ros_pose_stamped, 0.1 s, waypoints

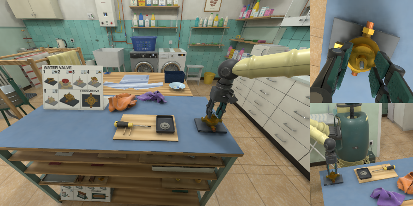R 642 -261 98, 0 0 -100, -1 100 0, 39. Camera 139 7 474, 83 7 -55, 9 -100 0
pose: {position: {x: 0.6417, y: -0.2614, z: 0.0978}, orientation: {x: -0.004, y: 1.000, z: -0.001, w: 0.001}}
gripper: {position: 0.0395}

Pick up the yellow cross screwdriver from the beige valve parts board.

pose: {position: {x: 0.6416, y: -0.2608, z: 0.0981}, orientation: {x: -0.002, y: 1.000, z: 0.001, w: 0.000}}
gripper: {position: 0.0474}
